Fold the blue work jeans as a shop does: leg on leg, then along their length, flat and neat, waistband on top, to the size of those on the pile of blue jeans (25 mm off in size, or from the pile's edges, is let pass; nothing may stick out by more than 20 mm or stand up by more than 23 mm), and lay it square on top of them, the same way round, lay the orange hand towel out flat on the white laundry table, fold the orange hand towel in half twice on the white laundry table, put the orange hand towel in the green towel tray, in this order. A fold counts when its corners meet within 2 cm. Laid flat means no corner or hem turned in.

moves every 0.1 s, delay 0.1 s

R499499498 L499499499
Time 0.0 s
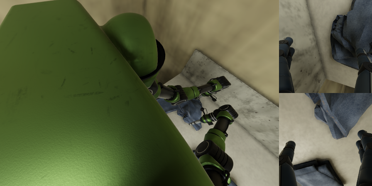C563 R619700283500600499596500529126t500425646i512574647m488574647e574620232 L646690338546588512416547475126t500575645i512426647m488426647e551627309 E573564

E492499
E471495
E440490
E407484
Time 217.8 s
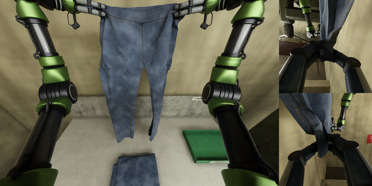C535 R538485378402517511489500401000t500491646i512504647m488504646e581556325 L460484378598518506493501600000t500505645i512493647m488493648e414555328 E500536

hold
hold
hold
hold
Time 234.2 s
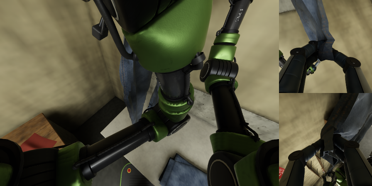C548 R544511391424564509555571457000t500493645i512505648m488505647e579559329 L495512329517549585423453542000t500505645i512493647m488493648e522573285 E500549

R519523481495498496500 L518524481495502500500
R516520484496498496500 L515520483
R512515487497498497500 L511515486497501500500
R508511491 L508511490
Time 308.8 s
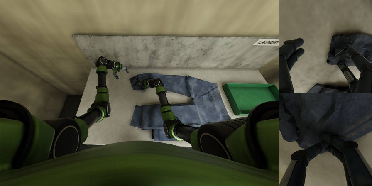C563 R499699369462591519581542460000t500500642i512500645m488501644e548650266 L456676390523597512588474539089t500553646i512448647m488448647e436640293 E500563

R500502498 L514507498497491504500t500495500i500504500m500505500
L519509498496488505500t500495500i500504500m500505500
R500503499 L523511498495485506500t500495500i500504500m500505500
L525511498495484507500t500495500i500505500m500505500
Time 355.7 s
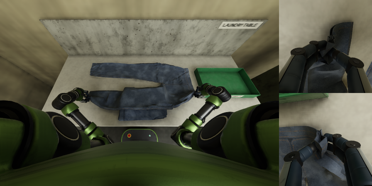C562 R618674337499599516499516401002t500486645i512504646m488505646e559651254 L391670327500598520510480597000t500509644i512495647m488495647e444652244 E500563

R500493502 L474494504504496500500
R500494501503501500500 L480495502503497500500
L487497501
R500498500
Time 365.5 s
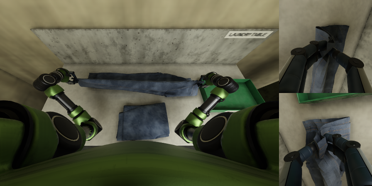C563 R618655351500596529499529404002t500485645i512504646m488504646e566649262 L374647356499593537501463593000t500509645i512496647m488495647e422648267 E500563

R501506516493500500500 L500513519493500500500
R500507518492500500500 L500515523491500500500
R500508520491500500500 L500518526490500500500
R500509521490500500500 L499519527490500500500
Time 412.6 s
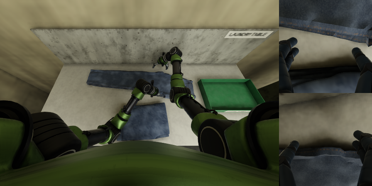C563 R548675412500597524600501495115t500433646i512565647m488565647e557626311 L519676337501597525599503485115t500566646i512435647m488435647e452650261 E500563

R499520495497497499500 L499526508484501500500
R499519493 L499523506488501500500
R500515490 L499517506493500500500
R500508489 L500509505
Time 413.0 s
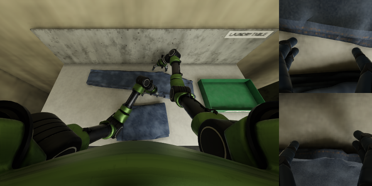C563 R547682410501598521600500499115t500433646i512565647m488565647e557624311 L519685339500600508599501483115t500566646i512435647m488435647e455648268 E500563

L500504504499500500500
hold
hold
L499499499
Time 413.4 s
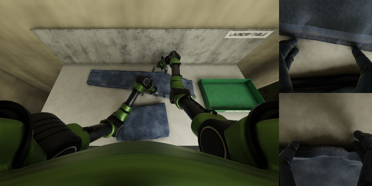C563 R548683408501598521600500499115t500433646i512565647m488565647e557627309 L519687341500600506599501483115t500566646i512435647m488435647e456648270 E500563

L499499499
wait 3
L499499499
hold
hold
R499499496
R499500494
R500500491 L499500499
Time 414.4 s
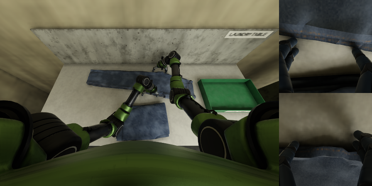C563 R548683408501598521600500499115t500433646i512565647m488565647e557627309 L519686341500600506599501483115t500566646i512435647m488435647e456648270 E500563

R500499491
R500499490
R500499491499500500500
R500499491
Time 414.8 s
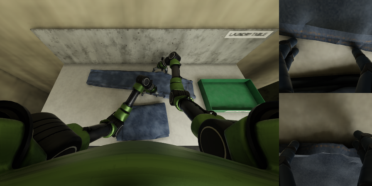C563 R548683405501598521600500499115t500433646i512565647m488565647e557629307 L518687341500600506599501483115t500566646i512435647m488435647e456648270 E500563

R500499491
R500500491500499500500
R500499492
R499499494
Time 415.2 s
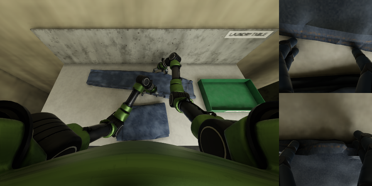C563 R548684403500598520600500499115t500433646i512565647m488565647e557631304 L518687341500600506599501483115t500566646i512435647m488435647e456648270 E500563

hold
hold
hold
R499496504 L498494495502500499500
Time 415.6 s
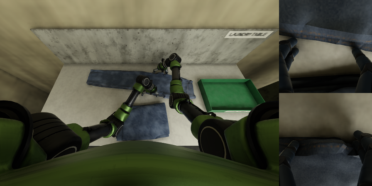C563 R548683402500598520600500500115t500433646i512565647m488565647e557632303 L518687341500600506599501483115t500566646i512435647m488435647e456648270 E500563

R500493510500501500500 L497489492504500499500
R502486512501502500500 L494482490507499499500
R504479511502503500500 L490476492509498499500
R509470504503504501500 L485466497513495499500
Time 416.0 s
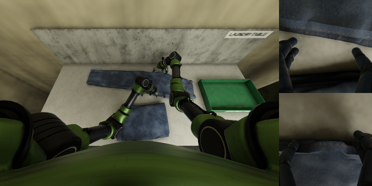C563 R548681405500598520600500498115t500433646i512565647m488565647e557630306 L517683339501599511599501484115t500566646i512435647m488435647e454648267 E500563

R514463498505506501500 L479459501515494499500
R520462489505508502500 L470459505515494498500
R524465481505509502500 L460464508513495497500
R527472473504510503500 L450474512509496496500
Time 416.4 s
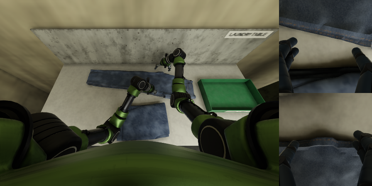C563 R553670404501597525600502491115t500433646i512565647m488565647e558631304 L510671340502596527599501490115t500566646i512435647m488435647e450650262 E500563

R527479467504511503500 L443482515506498496500
R528485463503511504500 L439489516503499496500
R528487461503511504500 L438492515502500496500
R529488460503511504500 L439492515502499496500
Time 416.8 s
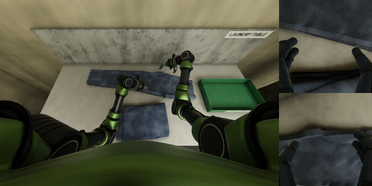C563 R562663394500596530598506480115t500433646i512565647m488565647e561638294 L492665346506594533600496492115t500566646i512435647m488435647e445651258 E500563

R529488460503511504500 L439492515502499495500
R530488461502511504500 L440492515502499495500
R530488461502511503500 L439494514502500496500
R530488462502511503500 L440494514502500496500
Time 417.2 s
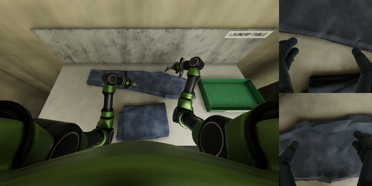C563 R572659381500594533594512468115t500433646i512565647m488565647e563643283 L473663351512593535599490492115t500566646i512435647m488435647e442651257 E500563

R529489463502511503500 L441494514502500496500
R527490466502510503500 L445493513501500496500
R523490470502509503500 L452494511501500497500
R518492476502507502500 L462496508501499498500
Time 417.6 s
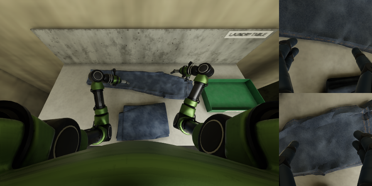C563 R581656370500594535589516457115t500433646i512565647m488565647e564647274 L455661356517592536599485492115t500566646i512435647m488435647e439651261 E500563

R513494482501505502500 L471497506501499498500
R508497489 L482498503
hold
hold
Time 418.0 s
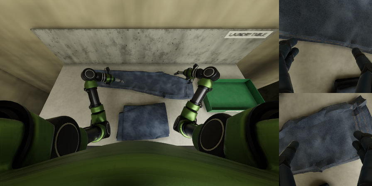C563 R586654365500593537586518453115t500433646i512565647m488565647e564648269 L446660358519591537598483492115t500566646i512435647m488435647e436650264 E500563

R500499499
hold
hold
B500504500
B501515500
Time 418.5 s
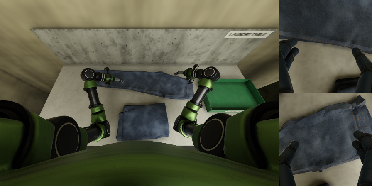C563 R586654364500593537586518453115t500433646i512565647m488565647e564648269 L445660358519591537598483492115t500566646i512435647m488435647e436650265 E500563

B503531500
B504545500
B504553500
B504555501
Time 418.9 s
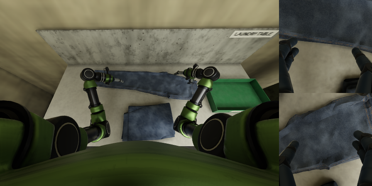C563 R584654365500593536586519453115t500433646i512565647m488565647e565648269 L444660358518591537598483493115t500566646i512435647m488435647e437650264 E500563

B504551501
B503541500
B502527500
hold
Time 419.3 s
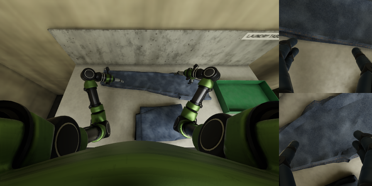C563 R587654364501593536586518453115t500433646i512565647m488565647e568648269 L446660358519591537598482492115t500566646i512435647m488435647e440650264 E500563

hold
L503499500i500501500 B500500500
R504500498 L497500503t500498500i500502500m500502500
R502498497500501500500 L488502508499500501500t500494501i500505501m500505501
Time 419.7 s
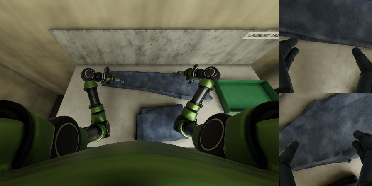C563 R585654364500593537586519453115t500433646i512565647m488565647e563648269 L445660358518591537598483492114t500566646i512435647m488435647e435650265 E500563

R507497494 L481503514498500502500t500499500i500502500m500501500
R514498492500502501500 L478503520496500503500t500494501i500505501m500504501
R521499490500503501500 L474504527495500504500t500500499i500501500m500500499
R525499489500504502500 L470504532495501505500t500493501i500505501m500505501
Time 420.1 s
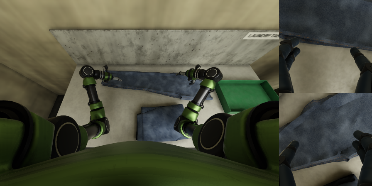C563 R590654363500593536585519451115t500433646i512565647m488565647e565648269 L441661363517592535599485493106t500562646i512439647m488438647e435649269 E500563

R527498488500504502500 L466505536495501505500t500500499i500499499m500499499
R527497487501504502500 L462506537495501505500t500494501i500505501m500505501
R528497485501504501500 L462508537494500506500t500500499i500501499m500501499
R529498483500504501500 L462510535494500506500t500497499i500503499m500503499
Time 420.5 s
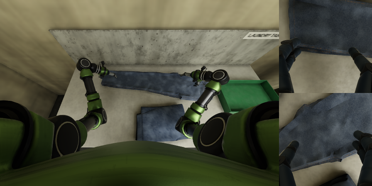C563 R598654359500593537583521448115t500433646i512565647m488565647e567648268 L429663375512595529599490492100t500558646i512442647m488441647e430644282 E500563

R534498479500505502500 L462514531493501506500t500498499i500502499m500503499
R539497475500505502500 L463518526492501506500t500496500i500504500m500504500
R538496474500506502500 L466519521492501506500t500495500i500505500m500505500
R534497476500505502500 L470518516493501505500t500495500i500505500m500505500
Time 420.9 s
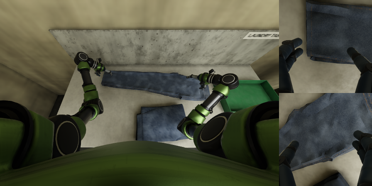C563 R609653352500593537579523444115t500433646i512565647m488565647e570647266 L417668385506598520600495492093t500555646i512445647m488445647e424637295 E500563

R526498480500504502500 L476514512494501504500t500496500i500505500m500505500
R519498485500503501500 L482511509496501503500t500498500i500502500m500502500
R511498491 L489506506t500493500i500506500m500506500
R505499495 Lt500498500i500502500m500503500
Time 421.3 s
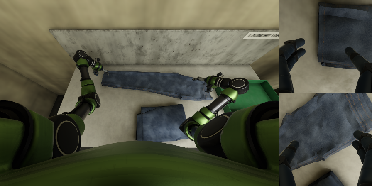C563 R618652346499593538576525440115t500433646i512565647m488565647e573647265 L409673389502599514600499491084t500550646i512450647m488449647e420631303 E500563

Lt500495500i500505500m500505500
Lt500502500i500499500m500499500
Li500499500m500499500
Lm500499500
L500500498500499500500
L501499497500496500500
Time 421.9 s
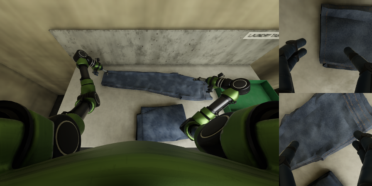C563 R618652345500593537576524440115t500433646i512565647m488565647e574647265 L408674390501599514600500491079t500549646i512452647m488452647e420630304 E500563

L502499496500493500500
R500499499 L503500495499489499500
L503500494499485498500
L503501493499480498500
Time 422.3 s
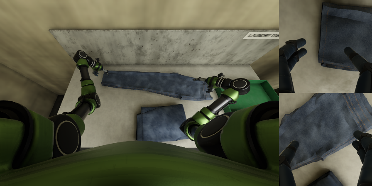C563 R618652345500593537576524440115t500433646i512565647m488565647e574647265 L409674389501599513600500497080t500549646i512452647m488452647e420631303 E500563

L503501491499477498500t500498500i500502500m500502500
L504501490499476498500t500492500i500506500m500506500
L504501490499476498500t500498500i500502500m500502500
L504501490499476498500t500491499i500508500m500508500
